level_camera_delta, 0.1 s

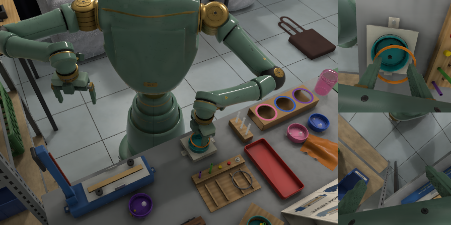R -321 824 714, 0 100 0, 100 0 -4, 110. L 133 973 653, 1 100 -1, 37 -1 -93, 48. Base. Camera 1058, 1 78 62, 100 -1 0

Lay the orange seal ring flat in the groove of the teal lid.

R500500499500500500500 L497520512501500500504
